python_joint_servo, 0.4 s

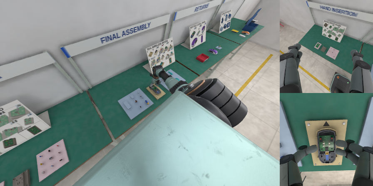R joints 18 36 52 35 -76 72, 449 -560 43, 0 -1 -100, -7 -100 1, 43, tips 0 -31 130, 12 29 131, -12 29 130. L joints 54 146 142 -60 71 -39, 306 376 700, 63 38 -68, 39 -91 -14, 126, tips 0 75 145, 12 -74 147, -12 -74 147. Torso joints 872. Base. Head -42 56. Camera 105 -48 814, 42 -37 -83, -67 -74 0
right.servo_j([0.308, 0.635, 0.903, 0.613, -1.331, 1.252])
right.gripper.move(0.043)
right.move_thumb(0.000, -0.031, 0.130)
right.move_index(0.012, 0.029, 0.131)
right.move_middle(-0.012, 0.029, 0.130)
left.servo_j([0.938, 2.548, 2.473, -1.049, 1.243, -0.682])
left.gripper.move(0.126)
left.move_thumb(0.000, 0.075, 0.145)
left.move_index(0.012, -0.074, 0.147)
left.move_middle(-0.012, -0.074, 0.147)
torso.move(0.872)
base.move(0.000, 0.000, 0.000)
head.move(-0.733, 0.976)

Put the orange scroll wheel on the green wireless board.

right.servo_j([0.174, 0.628, 1.193, 0.639, -1.413, 1.036])
right.gripper.move(0.028)
right.move_thumb(0.000, -0.020, 0.127)
right.move_index(0.012, 0.020, 0.128)
right.move_middle(-0.012, 0.020, 0.128)
left.servo_j([0.937, 2.548, 2.473, -1.050, 1.242, -0.681])
